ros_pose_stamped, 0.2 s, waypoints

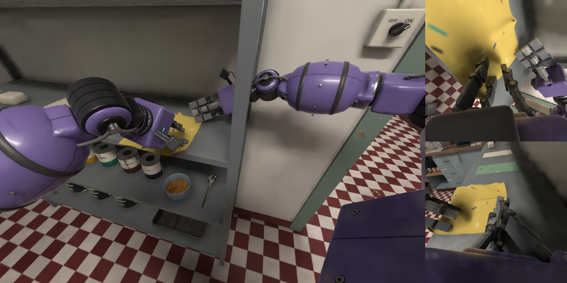R 683 -236 960, 58 69 -44, 62 -72 -31, 0. L 606 -137 948, 47 -55 -69, 34 -61 71, 24. Camera 213 -42 1232, 68 -38 -62, -48 -87 0
right_pose: {position: {x: 0.6834, y: -0.2364, z: 0.9603}, orientation: {x: -0.819, y: -0.218, z: -0.435, w: 0.304}}
right_gripper: {position: 0.0000}
left_pose: {position: {x: 0.6063, y: -0.1367, z: 0.9483}, orientation: {x: 0.883, y: 0.258, z: 0.161, w: 0.357}}
left_gripper: {position: 0.0243}

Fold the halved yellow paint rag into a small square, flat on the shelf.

right_pose: {position: {x: 0.6834, y: -0.2363, z: 0.9584}, orientation: {x: -0.820, y: -0.218, z: -0.434, w: 0.303}}
left_pose: {position: {x: 0.6003, y: -0.1334, z: 0.9525}, orientation: {x: 0.884, y: 0.258, z: 0.161, w: 0.356}}
